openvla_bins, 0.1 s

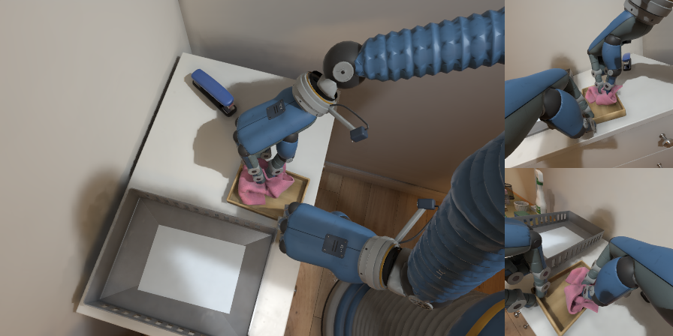R 27 11 818, -1 57 82, -99 11 -8, 0, tips 27 61 198, 36 84 201, 11 72 101, -19 69 90. L 103 113 789, -15 2 99, 95 28 14, 0, tips 26 -61 198, 30 -87 200, 11 -72 102, -19 -69 91. Camera 817, 0 -31 -95

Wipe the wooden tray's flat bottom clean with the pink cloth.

136 131 127 128 128 128 0 128 128 128 128 128 128 128 128 128 128 128 128 128 128 128 128 128 128 0 128 128 128 128 128 128 128 128 128 128 128 128
